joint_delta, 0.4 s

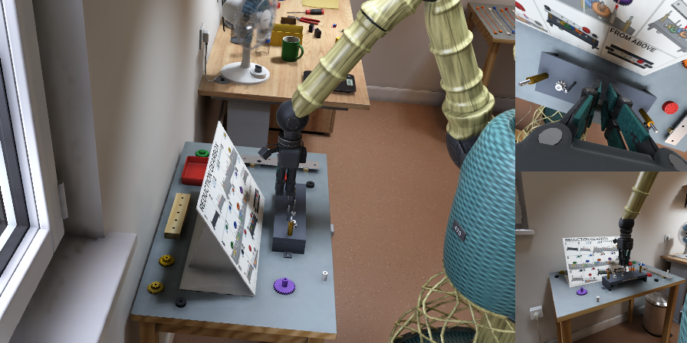R joints 157 1 -9 125 6 -32 -3, 585 -293 125, 0 0 -100, -18 -98 0, 12. Torso joints 453. Camera 1021 1069 1123, -21 -81 -55, -98 21 7

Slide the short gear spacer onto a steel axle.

R495490492499521499530497
